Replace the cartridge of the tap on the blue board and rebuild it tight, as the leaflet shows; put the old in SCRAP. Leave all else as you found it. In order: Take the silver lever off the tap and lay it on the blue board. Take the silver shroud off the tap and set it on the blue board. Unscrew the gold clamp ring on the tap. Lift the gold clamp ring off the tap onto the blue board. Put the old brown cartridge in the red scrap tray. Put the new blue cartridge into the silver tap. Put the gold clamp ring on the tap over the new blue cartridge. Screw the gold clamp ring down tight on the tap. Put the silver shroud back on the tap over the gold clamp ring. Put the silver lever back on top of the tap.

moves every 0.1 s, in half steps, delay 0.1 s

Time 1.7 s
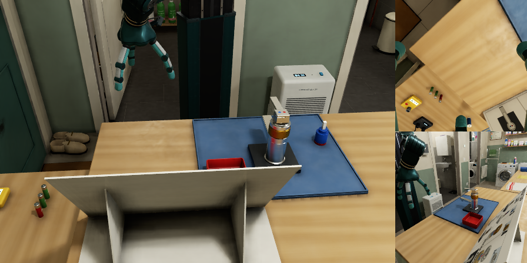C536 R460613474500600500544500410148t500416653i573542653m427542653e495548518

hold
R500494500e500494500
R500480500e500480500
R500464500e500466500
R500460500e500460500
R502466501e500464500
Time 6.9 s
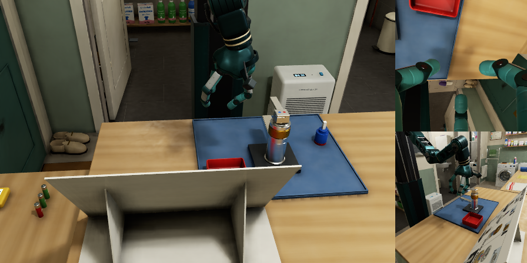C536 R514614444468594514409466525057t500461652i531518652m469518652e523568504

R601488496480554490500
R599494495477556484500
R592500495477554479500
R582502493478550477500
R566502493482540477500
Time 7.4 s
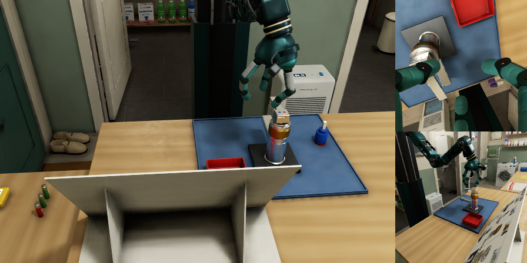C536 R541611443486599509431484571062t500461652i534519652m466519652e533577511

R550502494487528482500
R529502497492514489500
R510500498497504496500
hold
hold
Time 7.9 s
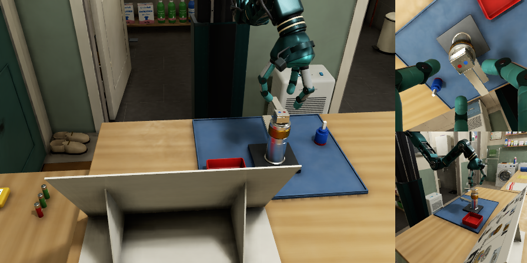C536 R553612441500600500448500585062t500461652i534519652m466519652e537581516

hold
R497516501t500502500i498499500m502499500
R497534501t500503499i495497499m505497499
R497546501t500512497i485491495m515491495
R500546500500498500500t500502499i497498499m503498499
R500540500t500509498i489494497m511494497
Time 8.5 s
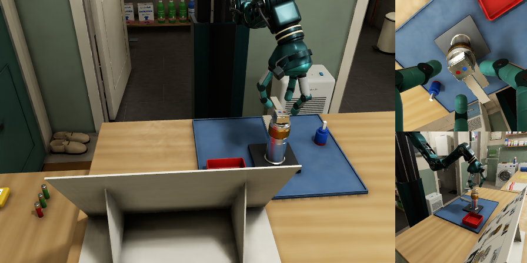C536 R552618441500600500448500585051t500465651i529517651m471517651e536583518

R501530498t500495502i507504503m493504503
R500516500
Rm491505502
hold
Rm498501500
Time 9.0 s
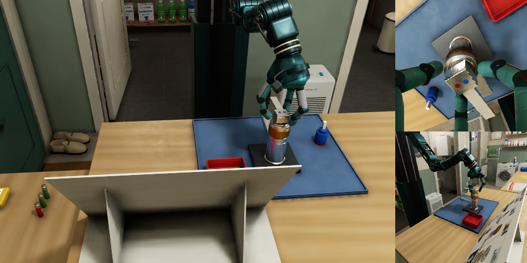C536 R552624441500600500447500585053t500464652i530517652m470517652e536584520

Rt500502500i497498500m503498500
R501500498t500508500i492495500m508495500
R502500496t500512500i489494500m510494500
R504498497t500511500i494496500m510494500
Rt500503499i495497498m505497499
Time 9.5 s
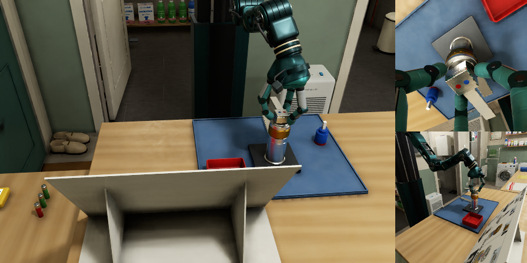C536 R552624441500600500447500585038t500473652i523513653m476514652e536584519

Rt500505498i491495496m508495497
R500498500t500508496i488493494m511494494
R500486500i489494496m511494495
R499472502500502500500t500506498i492495497m509495496
R492466507500504500500t500504499i494496498m506496498
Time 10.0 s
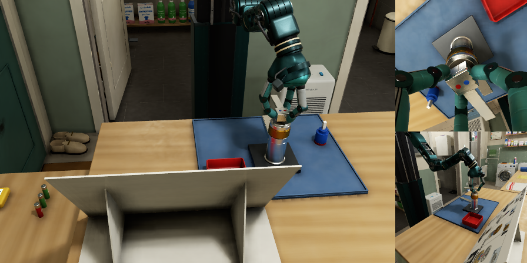C536 R552622441500600500447500585033t500475652i520512652m478513652e536584519

R480470512503506499500t500505498m507496497
R457492523504508500500t500506498i492495497m508495497
R439516532504510500500t500507497i491495496m509494496
R432540537504510500500i491494496m510494496
R434556536504508500500
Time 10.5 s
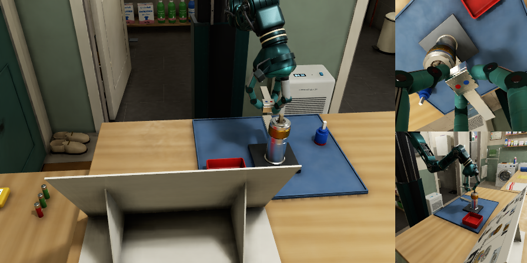C536 R542621447500600503453498588033t500475652i520512652m478513652e533586522

R441568533504508500500
R450576528504508500500m510494496
R460584522504506502500
R469586518504506502500
R480580512
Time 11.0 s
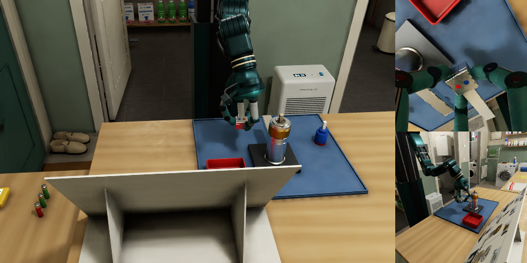C536 R528641454500600506459494591033t500475652i520512652m478513652e527592531

R489568508500504500500
R495552504
R498538504
R499520502500500500500
Ri492494496m509493495
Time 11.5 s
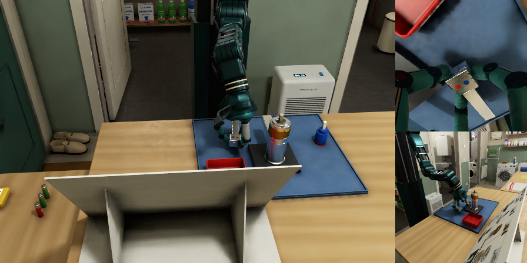C536 R526656456501600507462494592033t500475652i520512652m478513652e526593534

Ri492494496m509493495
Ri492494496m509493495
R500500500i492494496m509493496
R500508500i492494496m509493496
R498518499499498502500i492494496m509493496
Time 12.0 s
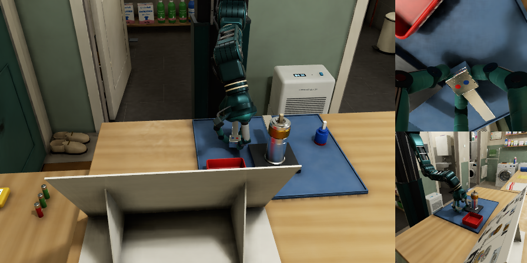C536 R526656456501600507462494592033t500475652i520512652m478513651e526593534

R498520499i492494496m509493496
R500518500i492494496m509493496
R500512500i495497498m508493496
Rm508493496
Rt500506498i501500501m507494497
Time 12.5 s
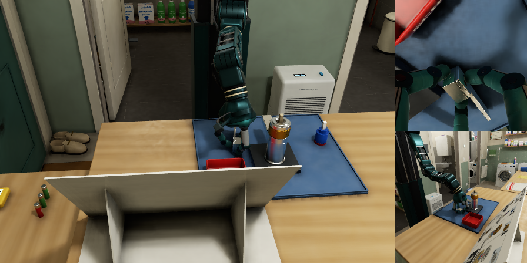C536 R526661456500600507461494592026t500475652i512507648m478513651e526593533

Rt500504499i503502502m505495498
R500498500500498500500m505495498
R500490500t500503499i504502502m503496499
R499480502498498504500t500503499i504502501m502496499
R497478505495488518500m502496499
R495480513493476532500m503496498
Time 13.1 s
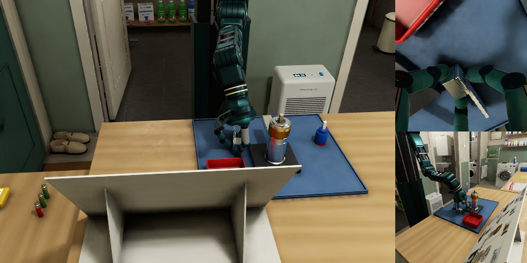C536 R526658456499600506460494591030t500474652i515509650m478513652e526593534

R491482518491468540500m503496499
R484486523491466545500m503496499
R477490527490466546500i499500500m503495499
R474494529488464546500m503496498
R474500529489464544500m503495498
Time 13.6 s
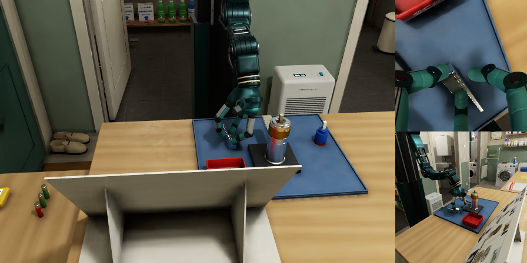C536 R521654460463593492440483578032t500474652i517510650m477513652e531598545

R475502527491466545500m503495498
R478508525491466545500t500504499m504495498
R484514523489468544500i498499499m505494497
R489516517492474534500t500506498i497498499m506493497
R493518510494482524500i496498498m506493497
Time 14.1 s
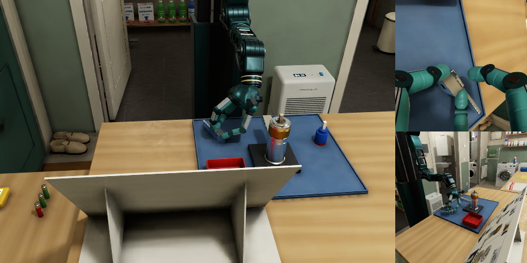C536 R514654466436569467429462560030t500474652i516509650m478513652e531602561

R495516504498490513500t500508497i496498498m506493497
Ri497498498m507492497
R496514503m506493497
Rm506492497
R498512504m506492497
R499508502m506492497
R504504502500500500500m506492497
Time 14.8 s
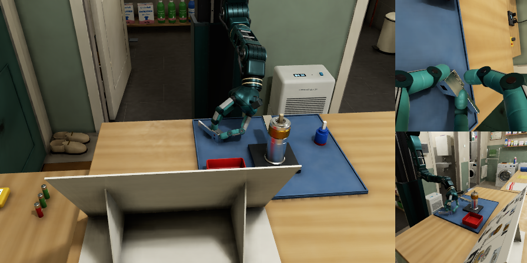C536 R514655467432560458428456554026t500474652i511507648m479512651e531602565

R508504506m506492497
R512504508m506492497
R515504510m506492497
R515506510m506492497
R513508509m506492497
